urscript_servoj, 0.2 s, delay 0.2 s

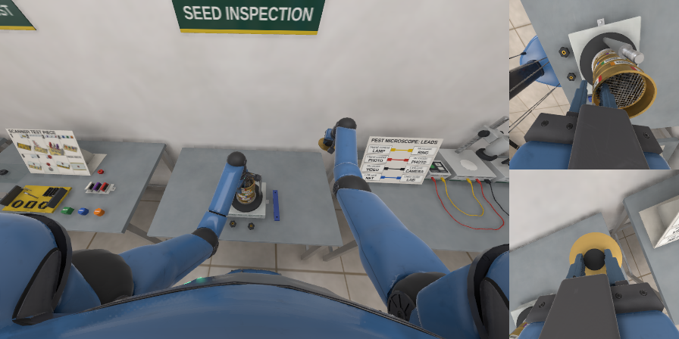R joints 12 49 46 0 -65 0, 795 -364 1092, 49 -10 -87, -20 -98 0, 38. L joints -14 18 89 0 -107 83, 525 102 1002, 0 0 -100, 93 -37 0, 26. Torso joints 840. Base. Camera 104 4 1756, 58 4 -81, 6 -100 0
servoj([0.2041, 0.8604, 0.7981, 0.0001, -1.1343, -0.0009]) # right
rq_move(151) # right
servoj([-0.2511, 0.3055, 1.5581, -0.0006, -1.8647, 1.4433]) # left
rq_move(183) # left
set_torso([0.840])
set_base([0.000, 0.000, 0.0000])

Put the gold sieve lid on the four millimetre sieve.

servoj([0.2042, 0.8585, 0.8030, 0.0002, -1.1366, -0.0010]) # right
rq_move(255) # right
servoj([-0.2510, 0.3106, 1.5783, -0.0004, -1.8898, 1.4431]) # left
rq_move(184) # left
set_base([0.000, 0.000, 0.0002])
